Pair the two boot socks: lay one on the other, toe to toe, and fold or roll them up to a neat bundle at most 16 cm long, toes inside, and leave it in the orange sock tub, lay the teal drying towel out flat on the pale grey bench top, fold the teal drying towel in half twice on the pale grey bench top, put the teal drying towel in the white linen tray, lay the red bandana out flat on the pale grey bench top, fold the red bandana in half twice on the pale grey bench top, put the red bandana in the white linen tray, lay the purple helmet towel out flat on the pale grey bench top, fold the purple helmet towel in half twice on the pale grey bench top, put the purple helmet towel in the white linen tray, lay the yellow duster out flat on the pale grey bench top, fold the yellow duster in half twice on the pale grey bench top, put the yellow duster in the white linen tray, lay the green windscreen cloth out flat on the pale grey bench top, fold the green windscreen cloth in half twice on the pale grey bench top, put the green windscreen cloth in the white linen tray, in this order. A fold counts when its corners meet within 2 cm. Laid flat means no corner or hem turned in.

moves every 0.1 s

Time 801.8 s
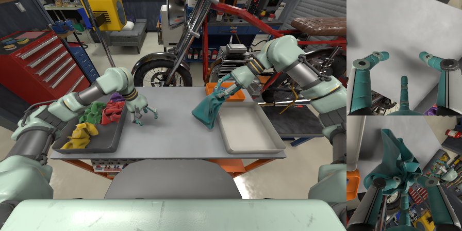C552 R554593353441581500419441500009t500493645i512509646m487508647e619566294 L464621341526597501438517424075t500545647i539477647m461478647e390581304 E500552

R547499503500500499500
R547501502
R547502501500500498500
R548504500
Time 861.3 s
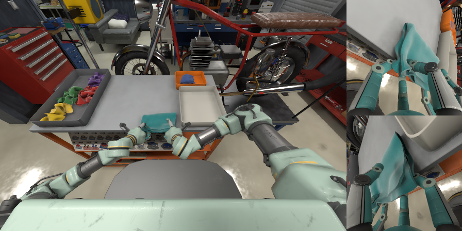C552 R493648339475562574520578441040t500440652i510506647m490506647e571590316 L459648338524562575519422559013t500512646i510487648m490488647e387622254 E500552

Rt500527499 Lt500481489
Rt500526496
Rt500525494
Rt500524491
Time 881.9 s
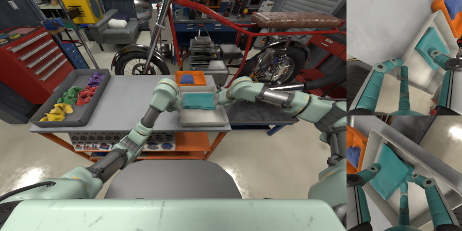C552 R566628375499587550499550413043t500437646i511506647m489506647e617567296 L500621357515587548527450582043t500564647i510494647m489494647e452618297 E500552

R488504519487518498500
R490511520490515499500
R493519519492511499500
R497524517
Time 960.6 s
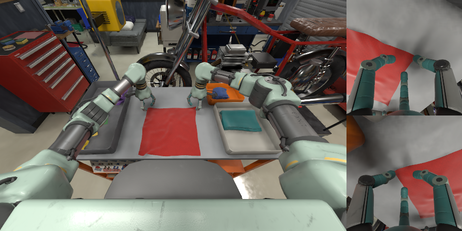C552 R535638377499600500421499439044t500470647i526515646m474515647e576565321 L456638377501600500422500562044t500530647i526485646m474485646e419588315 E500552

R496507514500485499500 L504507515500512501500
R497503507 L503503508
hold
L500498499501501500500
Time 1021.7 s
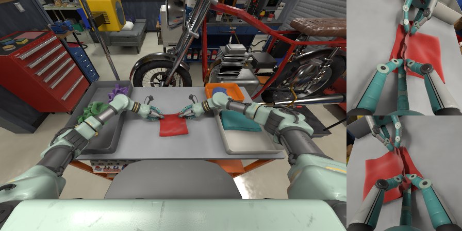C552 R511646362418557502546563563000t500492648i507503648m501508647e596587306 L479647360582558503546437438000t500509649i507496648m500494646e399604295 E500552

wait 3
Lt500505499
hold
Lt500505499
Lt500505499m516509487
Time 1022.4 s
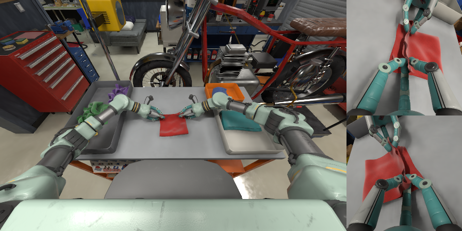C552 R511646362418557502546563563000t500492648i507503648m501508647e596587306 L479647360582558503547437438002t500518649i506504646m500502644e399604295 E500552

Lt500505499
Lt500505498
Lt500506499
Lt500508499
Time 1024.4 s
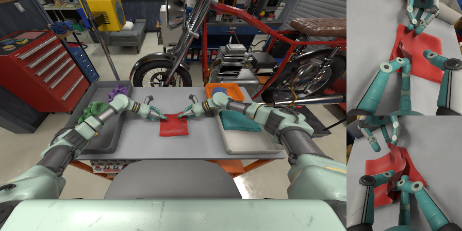C552 R511646362418557502546563563025t500468648i486485630m509497640e596587306 L479647360582558503547437438030t500554647i505507644m499505643e399604295 E500552

Rt500489500
Rt500491499
Rt500493498
Rt500492498
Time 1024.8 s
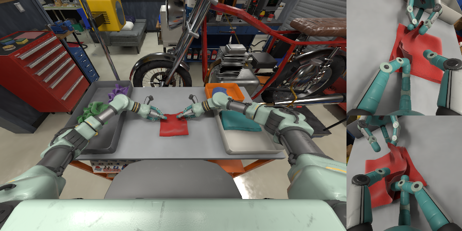C552 R511646362418557502546563563033t500456647i486485630m509497640e596587306 L479647360582558503547437438030t500554647i505507644m499505643e399604295 E500552

Rt500493499
R500498500 L500498500
R501497503t500498499 L499497503
R503496507t500501499e492506502 L497497507
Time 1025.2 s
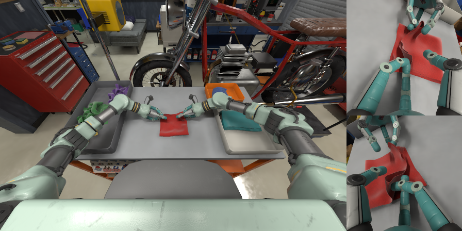C552 R511646362418557502546563563038t500450646i486485630m509497640e596587306 L479647360582558503547437438030t500554647i505507644m499505643e399604296 E500552

R506495512501500500500t500502499e490509502 L494496512501501500500
R509496515502499500500t500502499e488511502 L491495515502501500500
R512496516503499500500t500502499e487511502 L489495516503502500500
R513496515503498500500t500502499e486511502 L487496515503502500500
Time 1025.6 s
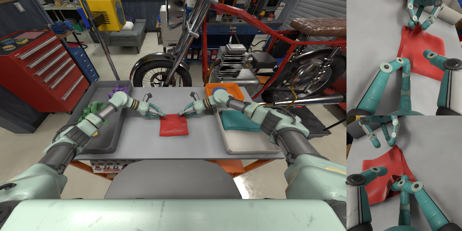C552 R513645366418557503546562564036t500451645i486485630m509497640e594589306 L477646364582557503546438437030t500554647i505507644m499505643e401603298 E500552

R515496514504497500500t500502499e486509503 L486497513504503500500
R517496512504497499500t500502499e488505504 L485497511505503500500
R518495509506495499500t500502499e493500504 L484497508506504501500
R519493506508494498500t500502499e497496504 L483495505508506503500
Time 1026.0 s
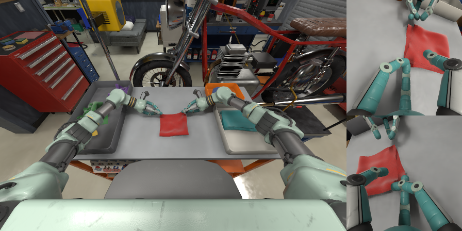C552 R519644372418558502543559568035t500454643i486485629m509497640e591591307 L471645369582557503543441432030t500554647i505507644m499505643e402601300 E500552

R521491504511492496500t500502499 L482492502510508505500
R521490502512491495500t500502499 L482489500512509506500
R521489501512491494500 L481487499512509506500
R518489499511491495500t500501499 L482487498511509505500
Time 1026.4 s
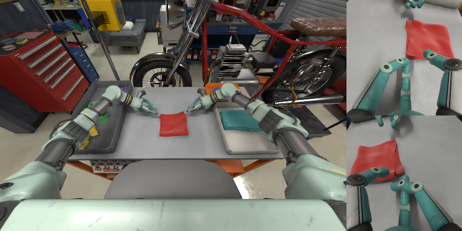C552 R526642373421561502539548579033t500456642i486485629m509497640e593589307 L465643370579561503540452421030t500554647i505507644m499505643e400599300 E500552

R515490498510493496500 L485488498509507504500
R511491497507495497500 L490491497507506503500
R506494498504497498500 L494495498
R503496498 L497497498
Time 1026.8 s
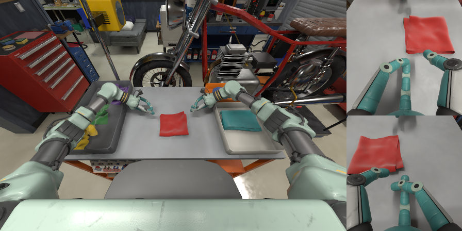C552 R530640373423564503535539585033t500457642i486485629m509497640e597586306 L461640370577564502535461415030t500554647i505507644m499505643e397597300 E500552

hold
R500499498
hold
Rt500493502i503509505m504496494 Lt500493500i484499490m511501492
R500498496502499499500t500482505i533526516m475513505 L502497498502501501500t500486500i516484502m480485503
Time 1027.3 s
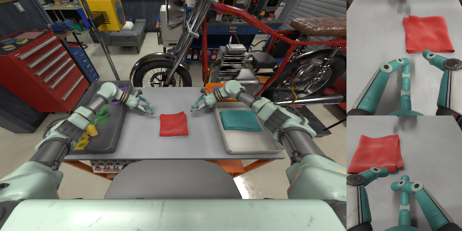C552 R530640373424564502535538586034t500453643i486486630m508498640e597586306 L461640370576564502535462415027t500551647i505507644m498505643e397596300 E500552

R501496493505496497500t500485505i540530517m465518507 L505496497505504502500t500492500i533471503m467477504
R501493488509493494500t500490503m469514505 L510494496509508504500i534476503m470479504
R500490484513490491500t500496501 L514492495512511505500i524482501m475483502
R500488480515489490500t500497500 L517490495514514507500
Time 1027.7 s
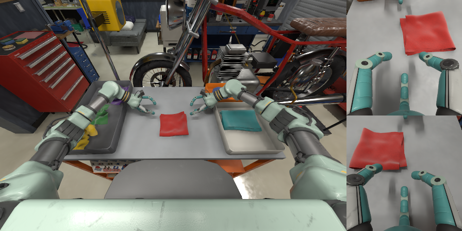C552 R530638369428569503530527591062t500439647i524514646m476514646e600585304 L464639369574567502529472409068t500545647i537480647m466481647e397596300 E500552

R498489478516488489500t500500499 L518490495515514507500
R499489478516488489500t500506499 L519491495515515508500
R498490479516487489500t500512500 L519492496516515507500
R498490480516487489500t500514500 L519492496516515507500
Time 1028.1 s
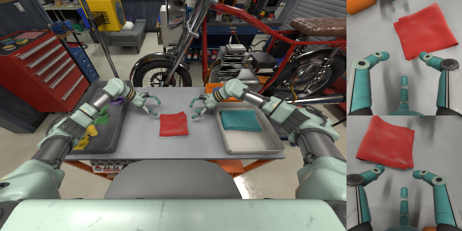C552 R530635363437577507519507598059t500447647i526515646m474515646e606581301 L470636368568573503514490402074t500545647i539477647m461478647e399595302 E500552

R497491480516487489500t500513500 L519492496516515507500
R496492480516487489500t500512500 L520493496515514507500
R496492480517487489500t500512500 L520493497515514507500
R496494480516487488500t500512500 L520494497515514507500
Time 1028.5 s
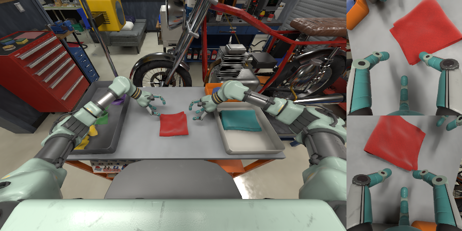C552 R529633357445583513504487599049t500462647i526515646m474515646e610578299 L476635368563577505498508400074t500545647i539477647m461478647e402595304 E500552

R496494481516488488500t500501500i498499500m502499500 L520495498515515507500
R495495482516488489500t500504498i492495497m508495497 L521495498515515507500
R495496483516488489500t500504500i501500500m499500500 L521496499516515507500
R494498483515487489500t500508499i495497498m505497498 L522497499515516507500
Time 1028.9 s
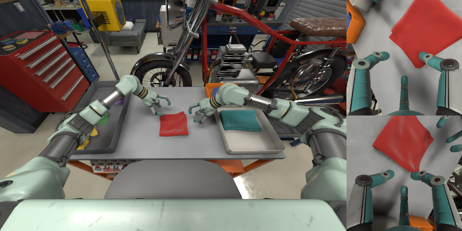C552 R528632352454586522488470595040t500468646i523513645m478513645e612577298 L483634368558581508480524405074t500545647i539477647m461478647e405595306 E500552

R494498483512486488500t500512497i489494495m510494495 L522498500514517507500
R492498483509486488500t500500501i503502501m497502501 L523498501512518507500
R491498483507486488500 L525499502512518507500
R488499482506486488500 L528499503511519507500
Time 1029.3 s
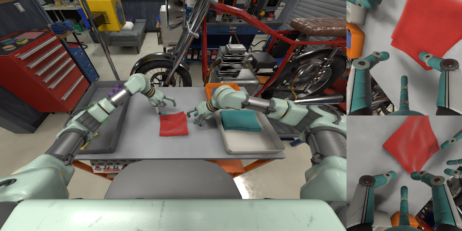C552 R526632347462589525469463587040t500471647i523513646m477513646e611576299 L490634369553584509460534415074t500545647i539477647m461478647e412594310 E500552

R486499482506486488500 L530499503511519507500
R485500482506486488500 L531499503511520508500
R485500482506486488500 L532499503512519507500
R485500482506486488500 L532500503512519507500
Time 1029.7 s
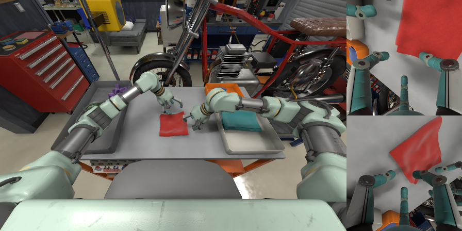C552 R522633341470592525451462579044t500470647i526515646m475515646e606574304 L500634370548587509440540431074t500545647i539477647m461478647e422592314 E500552

R484500482506486487500 L532501503512519507500
R484501483506486487500 L532500503511519507500
R483502483506486488500 L531500502511519507500
R484503483506486488500 L530500501511519507500
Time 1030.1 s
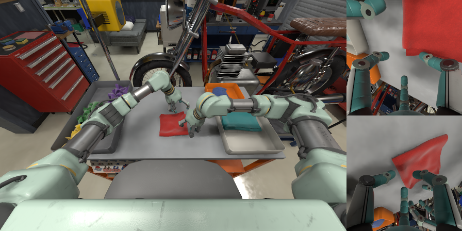C552 R517634336479594528434465567044t500470647i526515646m475515646e599573309 L511635371543590510424542451074t500545647i539477647m461478647e433591317 E500552

R484503483506486488500 L528500501511520507500
R486504484506487488500 L526500501512520507500
R486504485506486488500 L523501501512519507500
R488505486506486488500 L519502501512519507500
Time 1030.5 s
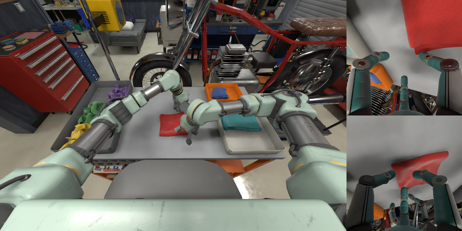C552 R513635332487594531420471553044t500470647i526515646m475515646e591572314 L519635372538592512412540475074t500545647i539477647m461478647e442589318 E500552

R489506487506486487500 L516502501511519507500
R492509489506487488500 L511504500510518507500
R495514491506488489500 L507508499510517506500
R497519493504492492500 L503512498507512504500
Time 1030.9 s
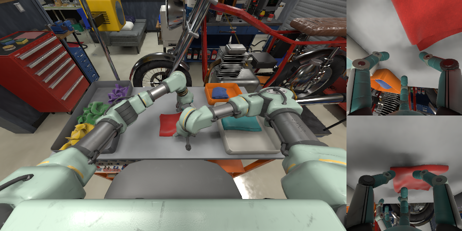C552 R511638329493593536411478541044t500470647i526515646m475515646e582572318 L523637373535593515407536495074t500545647i539477647m461478647e448588319 E500552

R499523495 L500516498
R499519497 L499513499502502501500
hold
hold
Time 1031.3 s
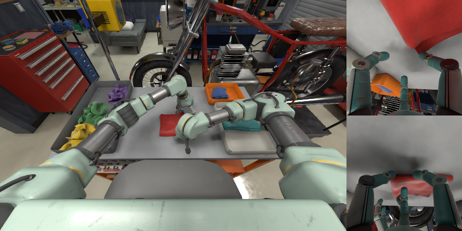C552 R511645328496593537409481537044t500470647i526515646m475515646e580577317 L523642373533593517406534502074t500545647i539477647m461478647e449591317 E500552

L499499498500500500500
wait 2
R499500499 L499502499
R499501500 L500506499
R499502500 L500510499
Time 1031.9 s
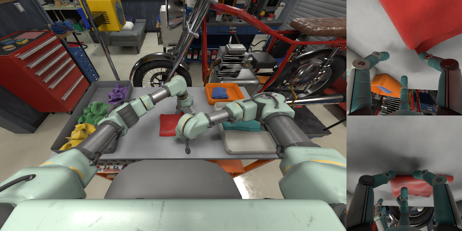C552 R511645328496593537409481537044t500470647i526515646m475515646e580578317 L523643373533593516406534502074t500545647i539477647m461478647e449591317 E500552

R499502500 L500510499
L500507499
hold
hold
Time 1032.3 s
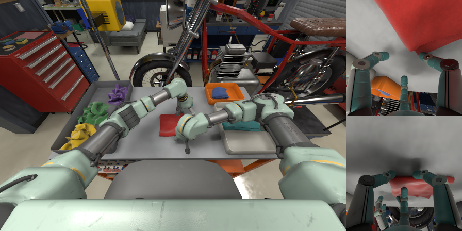C552 R511646329496593537409481537044t500470647i526515646m475515646e580578317 L524646373533593516406533502074t500545647i539477647m461478647e450592317 E500552

R500499499
hold
Lt500501500
hold
R499498501
R499498504
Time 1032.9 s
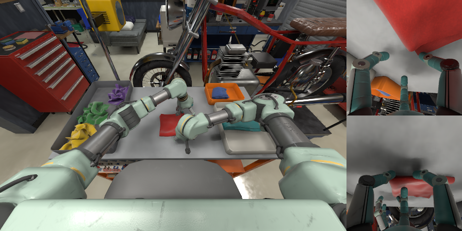C552 R511646329496593537409481537044t500470647i526515646m475515646e580578317 L524646373533593516406533502073t500544646i539477647m461478647e450592317 E500552

R499498507
R499499508 Lt500502500
R499499508
R499499507
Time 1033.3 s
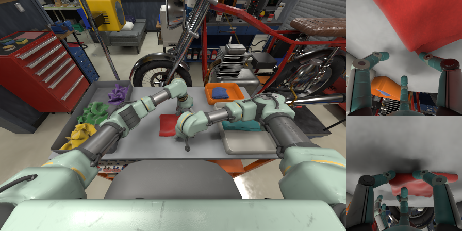C552 R511646332496593537409481537044t500470647i526515646m475515646e581578317 L524646373533593516406533503074t500545646i539477647m461478647e450592317 E500552

R499498507
R499498507
R498499506
R498499504
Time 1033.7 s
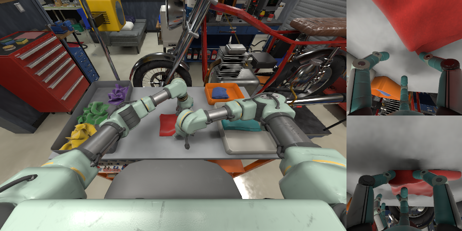C552 R511646334496593537409481537044t500470647i526515646m475515646e581578317 L524646373533593516406533503074t500545646i539477647m461478647e450592317 E500552

Lt500502501
hold
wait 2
R500498497
R500497495
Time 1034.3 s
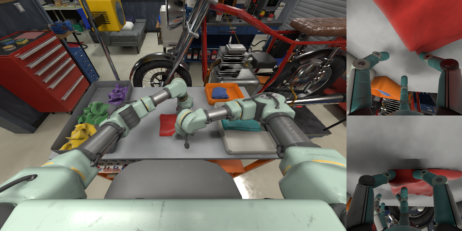C552 R510646335496593537409481537044t500470647i526515646m475515646e580578317 L524646373533593516406533503074t500545647i539477647m461478647e450592317 E500552

R500495491
R500495488
R500497486
R500499486
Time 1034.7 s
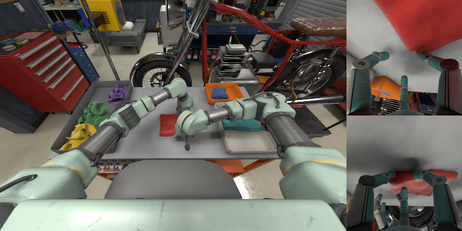C552 R511645332496593537409481537044t500470647i526515646m475515646e580577317 L524646373533593516406533503074t500545647i539477647m461478647e450592317 E500552

R501503488
R501506490
R501507494
R501506498 Lt500502500
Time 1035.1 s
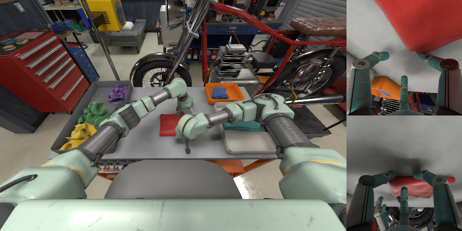C552 R511647329496593537409481537044t500470647i526515646m475515646e581579317 L524646373533593516406533503074t500545647i539477647m461478647e450592317 E500552

hold
R500502500
hold
R499500499
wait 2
R499500501
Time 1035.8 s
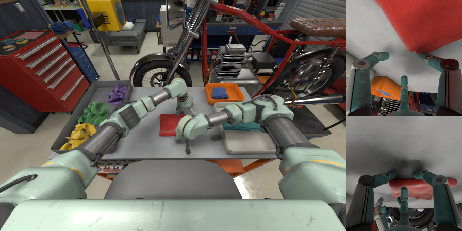C552 R511648329496593537409481537044t500470647i526515646m475515646e581580316 L524646373533593516406533503074t500545647i539477647m461478647e450592317 E500552

R499500503
R498500506
R498499509
R498499510
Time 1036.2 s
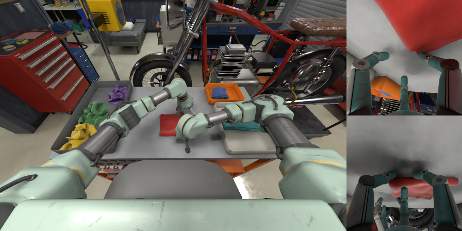C552 R511648331496593537409482537043t500470647i526515646m475515646e581579317 L524646373533593516406533503074t500545647i539477647m461478647e450592317 E500552

R499499511t500499500
R499499509
R499499507
hold
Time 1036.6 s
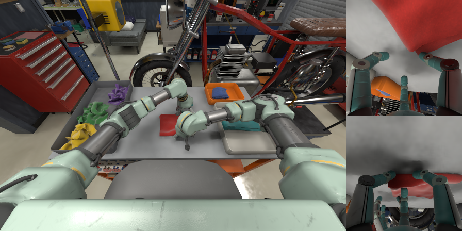C552 R511648334496593537409481537044t500470646i526515646m475515646e581579317 L524646373533593516406533502074t500545647i539477647m461478647e450592317 E500552

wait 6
R499500499
hold
hold
R499499496
R499499493
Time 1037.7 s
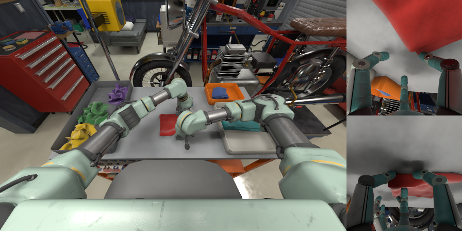C552 R511648334496593537409481537044t500470646i526515646m475515646e581579317 L524646373533593516406533503074t500545647i539477647m461478647e450592317 E500552

R499499487 Lt500503501
R500498484t500500501
R501495483
R502491486
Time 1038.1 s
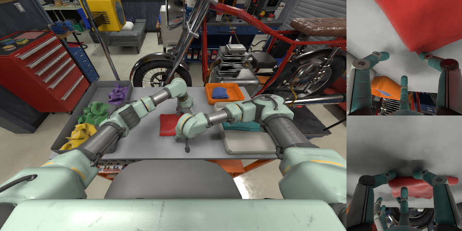C552 R511648330496593537409481537044t500470647i526515646m475515646e581579317 L524646373533593516406533502074t500545647i539477647m461478647e450592317 E500552

R502487490 Lt500502500
R502484494
R501485497t500500499
R501488498
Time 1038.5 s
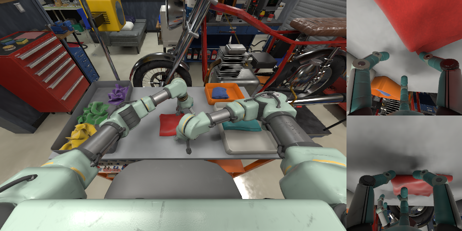C552 R512644328496593537409481537044t500470647i526515646m475515646e581576317 L524646373533593516406533502074t500545647i539477647m461478647e450592317 E500552

hold
hold
hold
hold
R507495503501501504500t500499500i501501500m499501500 L498493498t500512500i507496500m493496500
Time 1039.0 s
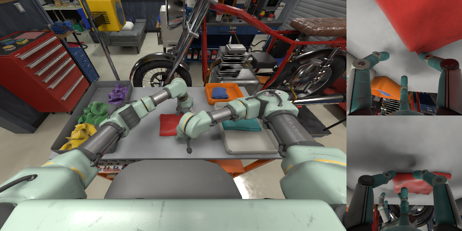C552 R512642328496593537409481537044t500470646i526515646m475515646e581575318 L524646373533593516406533502074t500545647i539477647m461478647e450592317 E500552

R515492507502504508500 L498487498t500522499i514492500m485491500
R526488512504507513500 L499478499t500533497i521488500m479488500
R531486516505509516500 L501473499t500527498i520489500m480488500
R529488518505510518500 L501476499500502501500t500512500m487492499
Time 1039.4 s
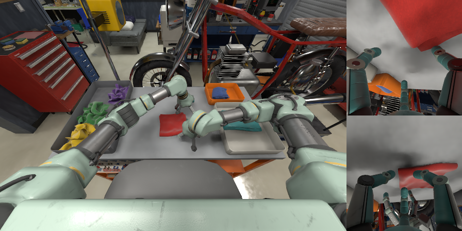C552 R518639331488591540414470542046t500469646i527516646m474516646e594576311 L524641373533593516406533502124t500576645i558466647m442467648e449590318 E500552

R522492518504510518500 L499483499500505503500t500500501
R513495518503509515500 L496490499500510506500
R506498517502508512500 L492494500500515509500t500496501
R502499518502507510500 L487497500500518512500
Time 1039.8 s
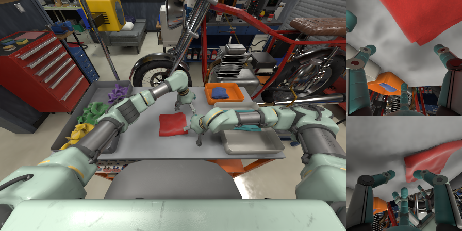C552 R524638338476586546426454549046t500469646i527516646m474516646e606578303 L523637373530595514405528511134t500576646i564463647m436463647e450586319 E500552

R501500518501506510500 L483498500500520513500
R502499518501506510500 L479499499500520513500
R502499517501506510500 L477499498500521513500
R500499517501507510500 L474498499500520513500
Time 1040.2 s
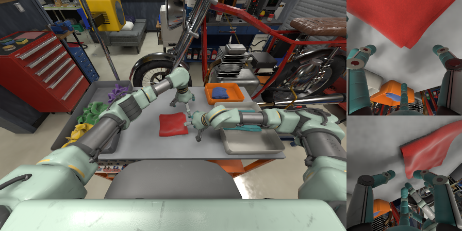C552 R524638344470582548435445553046t500469646i527516646m474516646e609580299 L517637373518598508406515532133t500575647i564463647m436463647e453582320 E500552

R499500517501507510500 L473497499499520514500
R499500517501507510500 L472497499499520514500
R499500516501507509500 L474497498500520514500
R499501514501506509500 L475498498500520513500
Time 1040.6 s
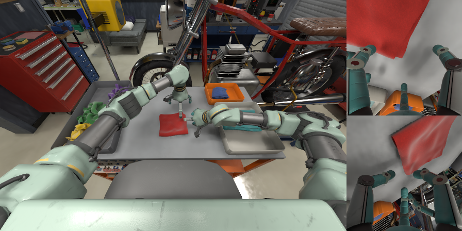C552 R524638350465578551446438558046t500469646i527516646m474516646e610582297 L508637373504600505415501553133t500575647i564463647m436463647e453579321 E500552

R499501513501506509500 L476499498500520513500
R498502511500505508500 L478500499498520512500
R497503510500504506500 L480502499497521510500
R494506509 L482506499495521508500
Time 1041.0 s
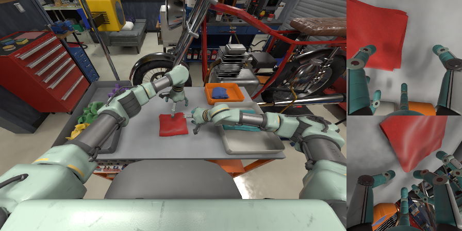C552 R524639354462575554456434560046t500469646i527516646m474516646e610585296 L501637373492600504430491571133t500575647i564463647m436463647e453578322 E500552

R493509508 L483509498494521507500
R493508506 L486510498495518506500
R495507504 L489508498496514504500
hold
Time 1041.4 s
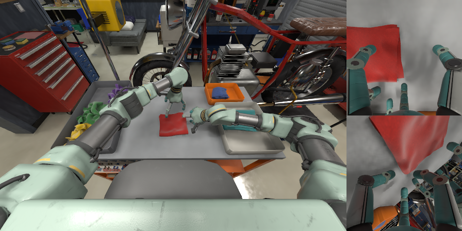C552 R522642357461575554457433561046t500469646i527516646m474516646e608587296 L496641373486599501447492585133t500575647i564463647m436463647e455579321 E500552

L496501498499504501500
hold
hold
hold
hold
